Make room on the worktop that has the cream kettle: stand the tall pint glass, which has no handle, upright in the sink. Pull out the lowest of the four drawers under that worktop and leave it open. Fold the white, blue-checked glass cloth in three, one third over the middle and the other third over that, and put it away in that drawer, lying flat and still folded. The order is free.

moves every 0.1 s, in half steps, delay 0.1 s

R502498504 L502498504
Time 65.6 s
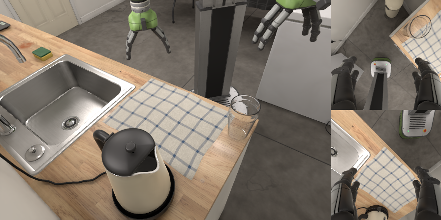C548 R477606420500600500599500515126t518426647i518574647m482574647r482426647e513571483 L578583385500600500401500485126t518574647i518426647m482426647r482574647e603539456

R502502504 L504504505
R503514502e498518496 L504516505e499518497
R502524501e498528496 L504526505e499528497
R502526501e498528496 L502526504e499526497
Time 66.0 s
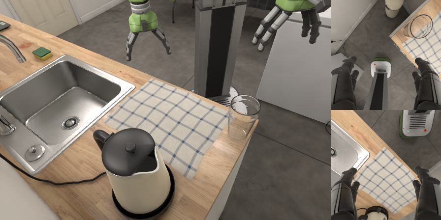C548 R478609420500600500599500515126t518426647i518574647m482574647r482426647e513574483 L579587385500600500401500485126t518574647i518426647m482426647r482574647e604543456

R501512503 L502510504
L501502506
hold
hold
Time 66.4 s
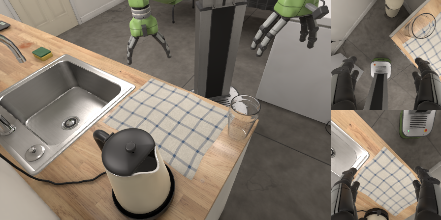C548 R477611420500600500599500515126t518426647i518574647m482574647r482426647e513575483 L578588385500600500401500485126t518574647i518426647m482426647r482574647e603544456

hold
R523498482497508501500t500502500i500498500m500498500r500502500 L508512510492504502500t500498500i500502500m500502500r500498500
R546496461497516501500t500508500i500492500m500492500r500508500 L514524516482508503500t500492500i500508500m500508500r500492500
R565494446496522502500t500508501i500495501m500495501r500505501 L523536524476512501500t500488500i500512500m500512500r500488500
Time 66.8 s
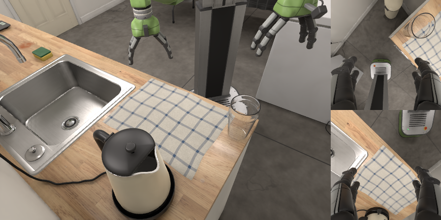C548 R482611416500600499600500509126t518429647i518571647m482571647r482429647e514576481 L579591386499600494401498488126t518571647i518429647m482429647r482571647e605552460

R574490440494526501500t500508502i500488503m500488503r500512503 L526540526471514501500t500489500i500511500m500511500r500489500
R578490436494528501500t500499499i500500499m500500499r500500499 L527544529470514502500t500491500i500511500m500511500r500489500
R579490432494528501500t500501499i500498499m500498499r500502499e525496457 L524546529470514502500t500494500i500511500m500511500r500489500
R578492433493528500500i500501498m500501498r500499498e527492458 L525544528470514502500t500496500i500511500m500511500r500489500e513562532
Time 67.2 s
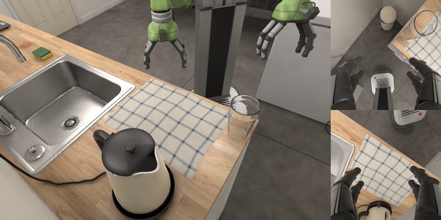C548 R497609402498600497599502490115t518434647i518565648m482565648r482435648e519576472 L584600391496596472400496499099t518558647i518443647m482443647r482557647e609575473

R576492432492528502500t500503500i500498499m500498499r500502499 L523546527470514502500t500495500i500511500m500511500r500489500
R577492431492530502500t500511502i500483502m500483502r500517502e531484455 L525544528467514503500t500493500i500511500m500511500r500489500
R581494433493530500500t500502500i500499500m500499500r500501500 L527548529468514501500t500492500i500511500m500511500r500489500
R581490433492530502500t500508501i500489502m500489502r500511502 L526544526470514502500t500492500i500505500m500505500r500495500
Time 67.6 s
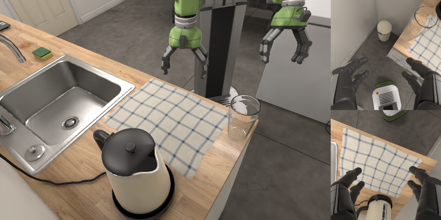C548 R513608387496600494595502469098t518442648i518555648m482555648r482444648e525573463 L589609395491587452401496510079t518551647i518456647m482456647r482544647e616593489

R579492434492528502500t500495499i500508499m500508499r500493499 L524548525470516502500t500492500i500505500m500505500r500495500
R579492434493524500500 L524548525469516504500t500491500i500504500m500504500r500496500
R581492435493520500500t500495499 L523546527469514504500t500501500i500501500m500501500r500499500
R583492436493516500500i500503499m500503499r500496499 L523542524470512502500t500495499i500513498m500513498r500487498
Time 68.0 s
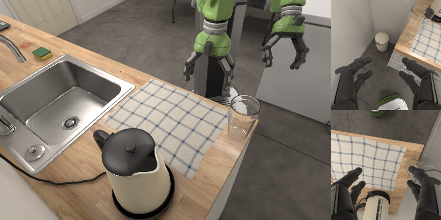C548 R530607373493599492588502452109t518437647i518562647m482562647r482439647e533571451 L593618400483575436403497522065t518542647i518461647m482461647r482539647e623608506

R583494439494514501500i500501499m500501499 L519538522473512502500t500498500i500501500m500501500r500499500
R581494440494514501500e543460451 L515528517482508503500t500495500
R576494444494514498500e541452457 L510516511490504501500t500497500e507514519
R560494458494510498500 L504506505496502500500
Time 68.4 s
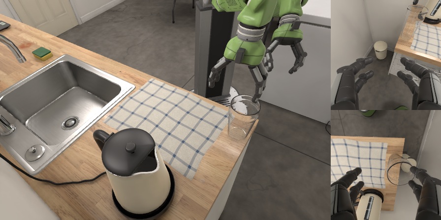C548 R547606360492599491582502443110t518437647i518563647m482563647r482437647e543563441 L596624403478565427404499528060t518539647i518463647m482463647r482537647e626615517

R540494471496506500500
R519496488
hold
R498500503
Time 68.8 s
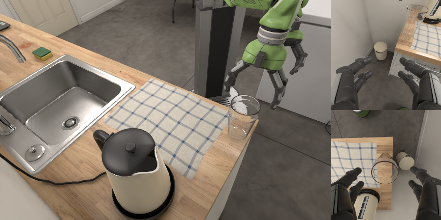C548 R553605356491599490580501441110t518437647i518563647m482563647r482437647e546558438 L596624403478564427404500528060t518538646i518462647m482462647r482538647e627615518

hold
hold
hold
hold
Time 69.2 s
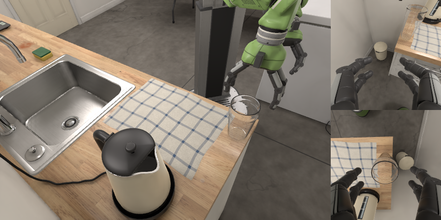C548 R552606356492599489580500441110t518437647i518563647m482563647r482437647e546559438 L596624403478564427404500528060t518538646i518462647m482462647r482538647e627615518

R501496506
R500496507
hold
L502500504
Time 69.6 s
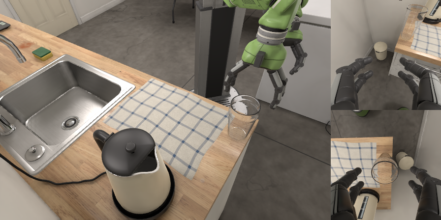C548 R553605356492599489580500441110t518437647i518563647m482563647r482437647e546559438 L596624403478564427404500528060t518538646i518462647m482462647r482538647e627615518

hold
hold
R492522497 L499498502
R484548492
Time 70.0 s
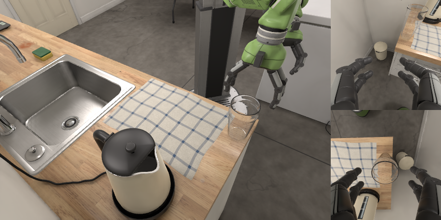C548 R552607356492599489580500441110t518437647i518563647m482563647r482437647e545559438 L596624403478564427404500528060t518538646i518462647m482462647r482538647e627615518

R482564491500502500500
R488562493
R492558497 L501498503
R496546500
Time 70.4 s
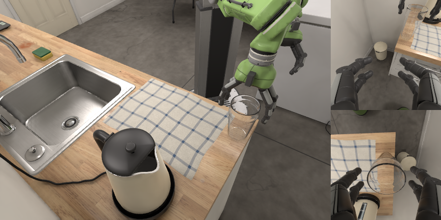C548 R549620353491599490580501440110t518437647i518563647m482563647r482437647e544564437 L596624403478564427404500528060t518538646i518462647m482462647r482538647e627615518

R499528502
hold
hold
hold
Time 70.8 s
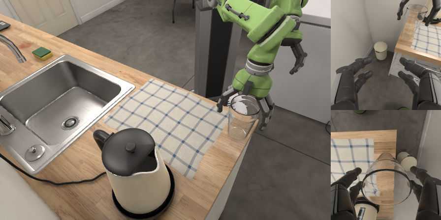C548 R549624353491599489580500440110t518437647i518563647m482563647r482437647e544565437 L596624403478564427404500528060t518538646i518462647m482462647r482538647e627615518

hold
hold
Rt500506500i500494500m500494500r500505500
Rt500512500i500489500m500489500r500510500
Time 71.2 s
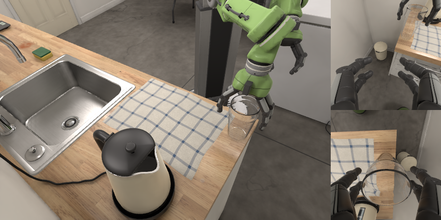C548 R549624353491599489580500440108t518438647i518562647m482562647r482438647e544565437 L596624403478564427404500528060t518538646i518462647m482462647r482538647e627615518

Rt500512500i500488500m500488500r500511500
Ri500488500m500488500r500511500
Rt500504500i500488500m500488500r500511500
Rt500503500i500488500m500488500r500511500
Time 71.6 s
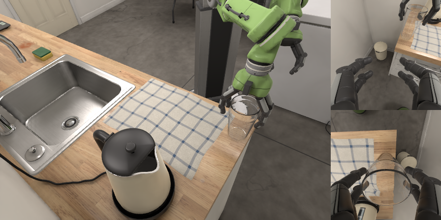C548 R549624353491599489580500440082t518450647i518548646m482548646r482451647e544565437 L596624403478564427404500528060t518538646i518462647m482462647r482538647e627615518

Rt500505500i500495500m500495500r500511500
Rt500507500i500501500m500495500r500504500
Rt500509500m500499500r500499500
Rt500499500i500493500m500494500r500505500
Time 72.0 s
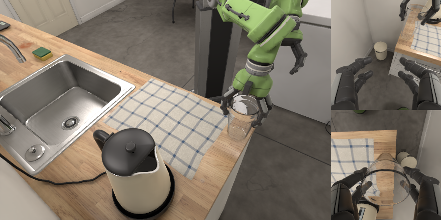C548 R549624353491599489580500440076t518455647i518547647m482543647r482457647e544565437 L596624403478564427404500528060t518538646i518462647m482462647r482538647e627615518

Rt500506499i500480498m500483498r500516498
Rt500512498i500470495m500473495r500526495
Rt500517498i500471495m500473494r500527494
Rm500476495r500527495
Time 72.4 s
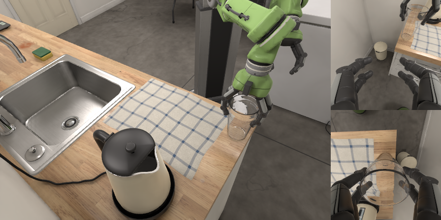C548 R549624353491599489580500440073t519454646i518543646m482539646r482458647e544565437 L596624403478564427404500528060t518538646i518462647m482462647r482538647e627615518

hold
hold
hold
hold
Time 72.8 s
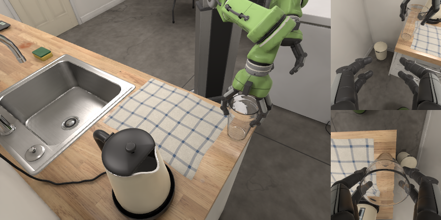C548 R549624353492599489580500440073t519454646i518543646m482539646r482458647e544565437 L596624403478564427404500528060t518538646i518462647m482462647r482538647e627615518

R500494507
hold
hold
hold
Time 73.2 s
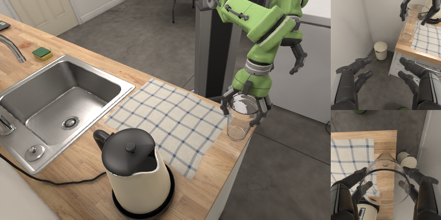C548 R549624353491599489580500440073t519454646i518543646m482539646r482458647e544566437 L596624403478564427404500528060t518538646i518462647m482462647r482538647e627615518

R496462507 L498500503
R488430511
R458428525e496480500 L496500502e499510494
R428448542500500500500e462518526 L495500504
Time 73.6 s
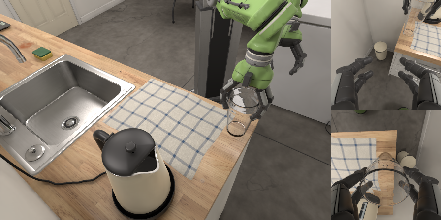C548 R546614355491599489580500440073t519454646i518543646m482539646r482458647e542564438 L596624403478564427404500528060t518538646i518462647m482462647r482538647e627615518

R406470552 L495502504
R399488554 L493502503
R397496553 L493502503
R400496553
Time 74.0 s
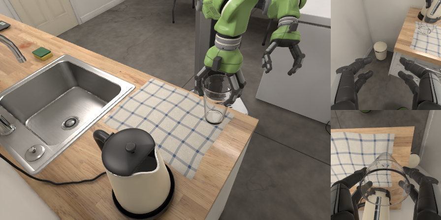C548 R525611365492599488580499440073t519454646i518543646m482539646r482458647e532573446 L594625403478564427404500529060t518538646i518462647m482462647r482538647e626616517

R400496553 L498502503
R399496554 L498500503
R400496553 L497500505
R400496553 L497500505
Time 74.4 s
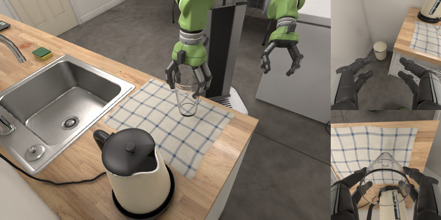C548 R504611375492599488580499440073t519454646i518543646m482539646r482458647e522577454 L594625403478564427404500529060t518538646i518462647m482462647r482538647e626616517

R400496553 L496502502
R400496553 L496500502
R400496553 L498500503
R403496552 L497500505
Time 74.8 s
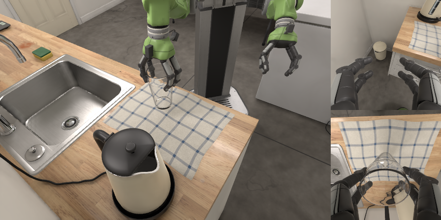C548 R483611385492599488580500440073t519454646i518543646m482539646r482458647e512578460 L592626403478564427404500528060t518538646i518462647m482462647r482538647e626616517

R403496552
R403496552 L498500503
R403496552 L498500503
R403494552 L497500505
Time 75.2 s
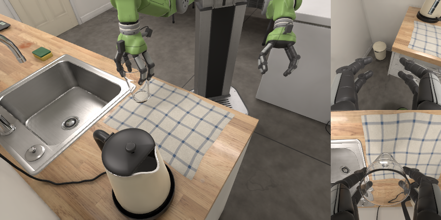C548 R462611395492599489580500440073t519454646i518543646m482539646r482458647e502578465 L591626403478564427404500529060t518538646i518462647m482462647r482538647e626616517

R403494552e454486520 L497500505
R403494552e453484518 L497500505t500497500i500503500m500503500r500497500
R403494552e453482518 L492500505497502501500t500495500i500505500m500505500r500495500
R405496553 L486504508497504501500t500495500
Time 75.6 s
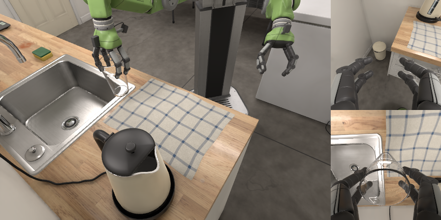C548 R441611405492599489580500440073t519454646i518543646m482539646r482458647e492575469 L590627404478564426404500529056t518536647i518464647m482464647r482536647e626616518

R403494552 L468502513496508502500t500495500i500505500m500505500r500495500
R403496552 L452504519493512503500i500506499m500506499r500494499
R406504552 L443506523492512505500t500488498i500518496m500518496r500482496
R413518547 L439506525492512505500t500497499i500505499m500505499r500495499
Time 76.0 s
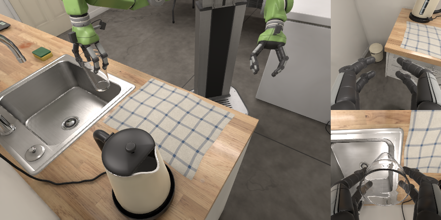C548 R420612415492599489580500440073t519454646i518543646m482539646r482458647e481571472 L580628407472561426406500535042t518530646i518472646m482472646r482528646e626617520

R437546536 L437504524492514505500t500501501i500497501m500497501r500503501
R463574521 L438504523492514505500t500505501
R489592510 L441506522494512506500i500494501m500494501r500506501
R500596504 L440506524494512506500t500501500
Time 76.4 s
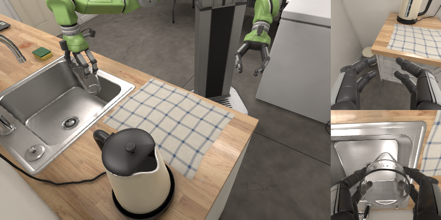C548 R410627420492599489580500440073t519454646i518543646m482539646r482458647e476576474 L567629411464556426410499544044t518530647i518470647m482470647r482530647e625618522

R506598502 L440506524493512503500
R506598502 L439504525493514503500
R504588500 L439504525492514505500
R503580502 L440506524492512505500
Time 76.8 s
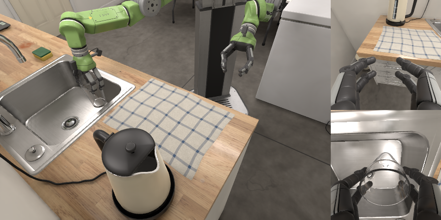C548 R410648420492599489580500440073t519454646i518543646m482539646r482458647e476584474 L553630415456552427414500552045t518530647i518469647m482469647r482531647e624619522

R504566500 L440504524492512505500
R506556502 L443504523495512504500
R504546500 L452504519495510504500
R506540502 L464502515496508502500
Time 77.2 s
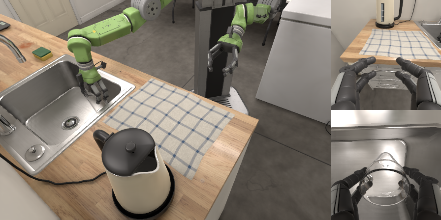C548 R410661420492599489580500440073t519454646i518543646m482539646r482458647e476587474 L541631419449548428418500558045t518530647i518469647m482469647r482531647e622620522

R504520500 L482500510
L497498505499502502500
hold
hold
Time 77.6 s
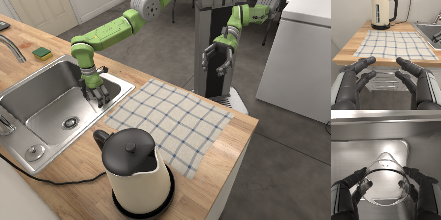C548 R410664420492599489580500440073t519454646i518543646m482539646r482458647e476587474 L538632420447547429420500559045t518530647i518469647m482469647r482531647e621620522

hold
R502496504
L502498504
hold
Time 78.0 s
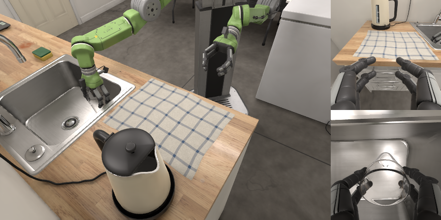C548 R410665420492599489580500440073t519454646i518543646m482539646r482458647e476587474 L538632420447547429420500560045t518530647i518469647m482469647r482531647e621620522

hold
hold
R503496502
R503500502t499516499i501473495m501476495r501526495 L503498502
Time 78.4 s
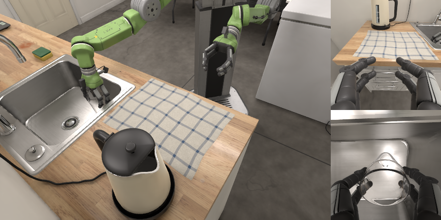C548 R410665420491599489580500440073t519454646i518543646m482539646r482458647e476587474 L538632420447547429420500560045t518530647i518469647m482469647r482531647e621620522

R503504502
R503506502
R503506502
R505506503
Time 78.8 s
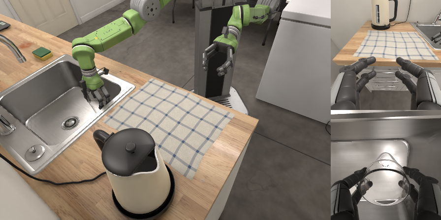C548 R410667420492599489580500440073t518454646i518543646m482539646r482458646e475587473 L538632420447547429420500560045t518530647i518469647m482469647r482531647e621620522

R504506505
R502494504
R504494505
hold
